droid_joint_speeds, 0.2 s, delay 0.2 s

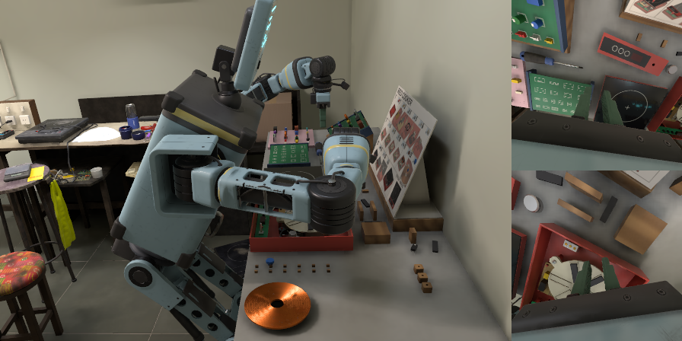R joints 117 27 -83 111 90 -91 43, 443 -56 80, 0 9 -100, 66 -75 -7, 21. L joints 127 75 -74 117 103 -110 44, 409 383 196, 0 0 -100, -1 -100 0, 21. Torso joints 362. Base. Camera 323 -1150 673, -11 91 -39, 99 9 -7

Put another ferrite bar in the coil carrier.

[0.00, -0.34, -0.06, -0.69, -0.08, -0.09, 0.78, 0.81, 0.00, 0.00, 0.00, 0.00, 0.00, 0.00, 0.00, 0.81, 0.000, 0.000, 0.000, 0.00]
